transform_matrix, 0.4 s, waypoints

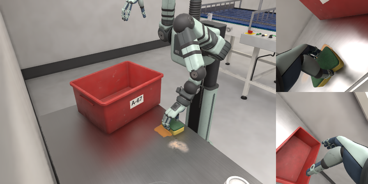R 466 35 469, 0 0 -100, 100 0 0, 81, tips 13 -10 103, 18 89 104, 3 89 105, -11 90 102. L 453 308 20, 0 0 -100, -100 3 0, 49, tips 13 -7 104, 17 -69 105, 3 -67 105, -11 -65 103. Camera 979 896 651, -44 -74 -50, -85 53 -3
right matrix: -0.001 1.000 -0.002 0.466 1.000 0.001 -0.003 0.035 -0.003 -0.002 -1.000 0.469; gripper: 0.081; thumb: 0.013 -0.010 0.103; index: 0.018 0.089 0.104; middle: 0.003 0.089 0.105; ring: -0.011 0.090 0.102
left matrix: -0.034 -0.999 0.005 0.453 -0.999 0.034 -0.001 0.308 0.001 -0.005 -1.000 0.020; gripper: 0.049; thumb: 0.013 -0.007 0.104; index: 0.017 -0.069 0.105; middle: 0.003 -0.067 0.105; ring: -0.011 -0.065 0.103

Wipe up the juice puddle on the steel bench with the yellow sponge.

right matrix: -0.001 1.000 -0.001 0.466 1.000 0.001 -0.001 0.033 -0.001 -0.001 -1.000 0.469
left matrix: -0.035 -0.999 0.002 0.492 -0.999 0.035 -0.002 0.287 0.002 -0.002 -1.000 0.020; gripper: 0.034; thumb: 0.012 -0.013 0.104; index: 0.017 -0.067 0.105; middle: 0.003 -0.066 0.104; ring: -0.011 -0.063 0.103
